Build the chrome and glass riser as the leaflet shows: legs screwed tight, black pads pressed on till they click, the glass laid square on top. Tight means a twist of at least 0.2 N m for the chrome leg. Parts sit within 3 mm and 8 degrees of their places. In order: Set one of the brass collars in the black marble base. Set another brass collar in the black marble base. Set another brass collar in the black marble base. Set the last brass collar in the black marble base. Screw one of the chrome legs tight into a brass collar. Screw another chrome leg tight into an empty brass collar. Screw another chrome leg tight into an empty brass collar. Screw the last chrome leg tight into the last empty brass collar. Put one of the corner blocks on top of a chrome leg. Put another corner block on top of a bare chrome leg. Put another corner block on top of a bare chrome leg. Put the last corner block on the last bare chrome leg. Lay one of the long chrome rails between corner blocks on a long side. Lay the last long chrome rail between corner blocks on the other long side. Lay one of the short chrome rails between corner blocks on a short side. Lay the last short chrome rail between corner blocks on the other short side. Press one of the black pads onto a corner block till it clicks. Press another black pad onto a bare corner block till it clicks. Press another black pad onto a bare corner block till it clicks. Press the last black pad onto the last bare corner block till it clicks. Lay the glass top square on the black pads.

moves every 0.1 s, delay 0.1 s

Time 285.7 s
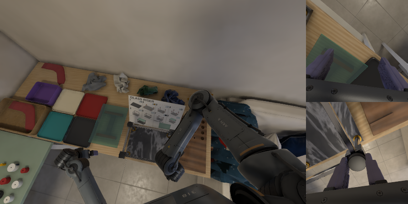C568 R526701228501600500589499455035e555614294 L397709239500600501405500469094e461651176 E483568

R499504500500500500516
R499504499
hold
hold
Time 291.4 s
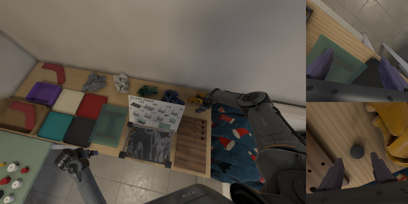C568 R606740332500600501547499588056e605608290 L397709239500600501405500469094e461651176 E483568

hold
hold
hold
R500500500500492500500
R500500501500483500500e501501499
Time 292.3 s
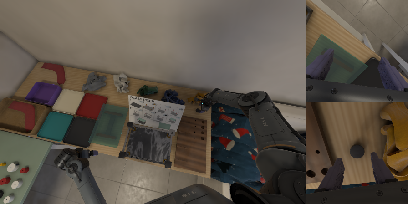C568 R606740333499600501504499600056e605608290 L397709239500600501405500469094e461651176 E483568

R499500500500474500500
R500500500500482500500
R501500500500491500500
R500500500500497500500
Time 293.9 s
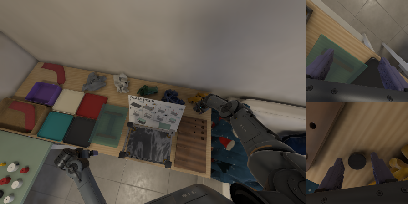C568 R606752333499600500445499583056e590624284 L397709239500600501405500469094e461651176 E483568

hold
R500500501500500500470
hold
hold
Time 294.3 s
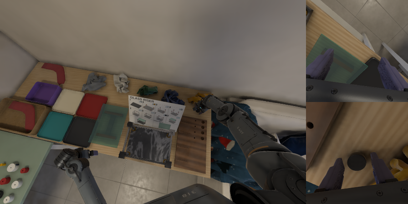C568 R606752333499600500445499583056e590625283 L397709239500600501405500469094e461651176 E483568

hold
hold
hold
hold
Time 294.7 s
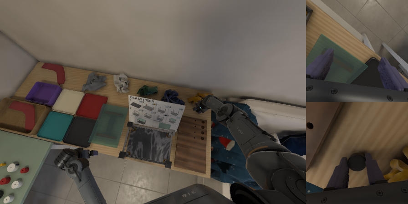C568 R606752333499600500445499583035e590625283 L397709239500600501405500469094e461651176 E483568

hold
R501491501
R501481501
R499469500500502500500e536455521
R492463493500503500500e539452515
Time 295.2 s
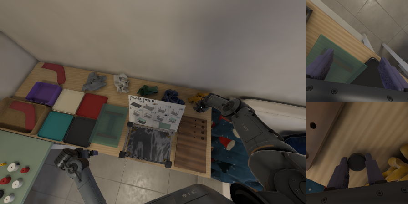C568 R606748333499600501445499583035e595618288 L397709239500600501405500469094e461651176 E483568

R478460483500503500500e539453508
R466460474499504500500e533458503
R459461470499504501500e527465500
R459461470499504501500e520471499
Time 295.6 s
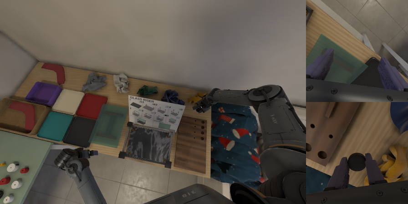C568 R597731326499600501449498586035e612597292 L397709239500600501405500469094e461651177 E483568

R459461468499505500500
R459461466499505500500
R459462466499504500500
R459464466499504500500
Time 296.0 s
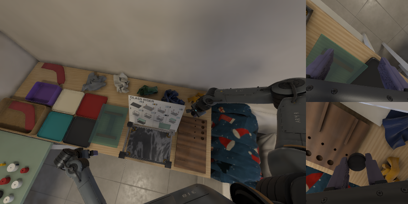C568 R577711311499600501455498589035e620584291 L397709239500600501405500469094e461651176 E483568

R457467465499505500500
R455471463499505500500
R453478461500505500500e474501517
R452486459500504500500
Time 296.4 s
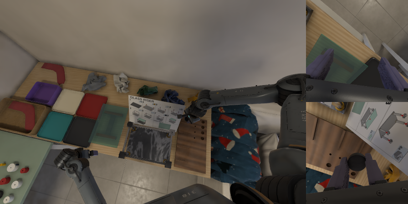C568 R561698297499600501461498592035e618582293 L397709239500600501405500469094e461651176 E483568

R452492459499504500500
R453497463499504500500
R466506475500503500500
R483515487
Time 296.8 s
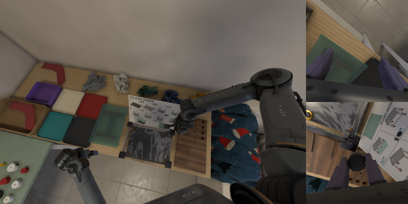C568 R540694280499600501467498594035e600588301 L397709239500600501405500469094e461651176 E483568

R495513495
hold
hold
hold
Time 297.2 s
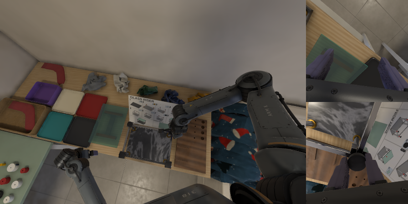C568 R535698277499600501468498595035e594592302 L397709239500600501405500469094e461651176 E483568

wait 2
R500501500499501500500
R500502500
R500503500500500500500
R500503499
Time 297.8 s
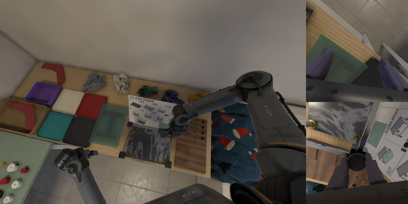C568 R535699277499600500469499595035e595592302 L397709239500600501405500469094e461651176 E483568

R500503499
hold
hold
hold
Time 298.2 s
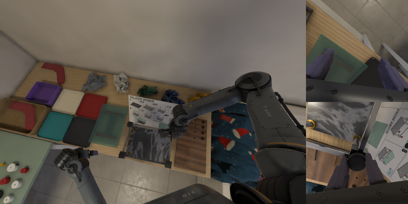C568 R535700277499600501468499595035e594593302 L397709239500600501405500469094e461651176 E483568

R500502500
R500503500
R500503500
R500503500
R500503500
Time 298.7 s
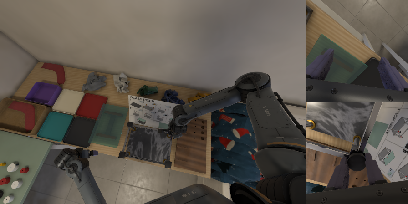C568 R535701277499600501468499595035e594594302 L397709239500600501405500469094e461651176 E483568

R500503500500500500516
hold
hold
hold
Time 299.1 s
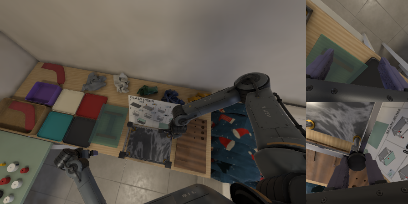C568 R535702277499600501468499595035e594594302 L397709239500600501405500469094e461651176 E483568

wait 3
R500500500
hold
hold
R500490500 L500490500
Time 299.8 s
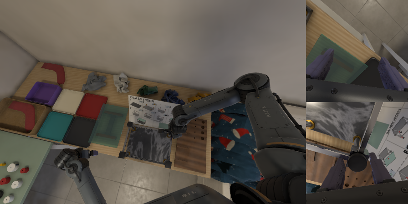C568 R535702277499600501468499595051e594594302 L397709239500600501405500469094e461651176 E483568

R500480500 L500481499
R500478501 L500477499
R499481499 L500479500
R499488499 L500487501
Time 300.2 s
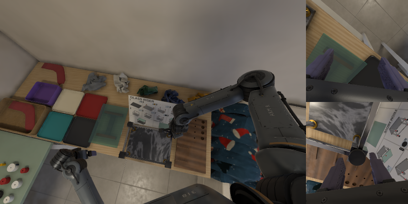C568 R536696277499600501468499595051e595591302 L397702239500600501405500469094e459650174 E483568

hold
L500499500
hold
B500500501
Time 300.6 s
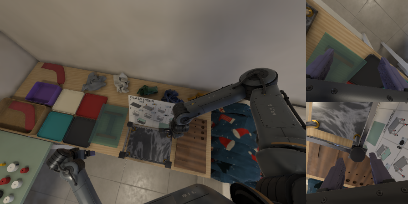C568 R535692276499600501468499595051e595589303 L397699239500600501405500469094e458650174 E483568

B505503505
B513508514
B523514524
B533520533
